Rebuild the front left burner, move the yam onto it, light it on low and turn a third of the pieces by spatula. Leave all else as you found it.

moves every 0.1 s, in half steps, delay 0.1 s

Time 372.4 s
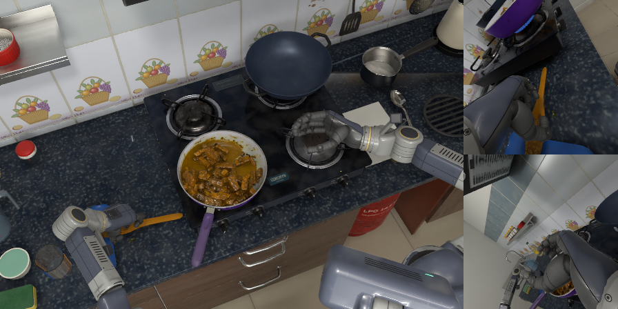C558 R540735408410503457457496590052t515513624i521580626m504580625r488580622l473583609e658726359 L421824387501600500425501434023t516480606i517428607m506457573r490460565l479461559e439782308

L500532498500498502500t500501500i500500501m500500501r500500501l500500501
L500526498t500501500i500501500
L500514498t501499500i500499500
hold
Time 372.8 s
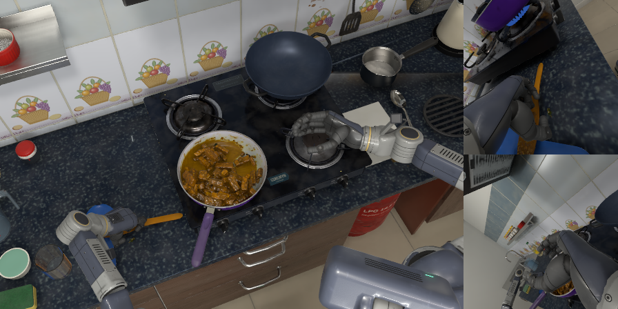C558 R540735408410503457457495590052t515513624i521580626m504580625r488580622l473583609e658726359 L421830387500600500425500433022t516480606i517429608m506457574r490460566l478461560e440784309

hold
L499508496500504500500t500498500i500502500
L498516496500510500500i500502499r500500499l500500499
L498520498500514500500t500496499i501504499m500500497r500500497l501500497
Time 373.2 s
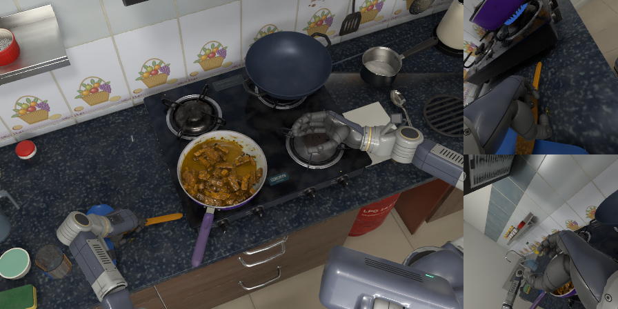C558 R540735408410503457457495590052t515513624i521580626m504580625r488580622l473583609e658726359 L421832387500600500424500435020t517478606i517429608m506457574r490460566l478461560e440784309

L498522498500516500500t500499500i500501500m501500500r500500499l501500500
L498522498500512500500t500498499i500503499m500500499r500500499l500499499
L500518498500506500500t500501501i500499501m500500502r500500502l500500501
L500512498l500500501
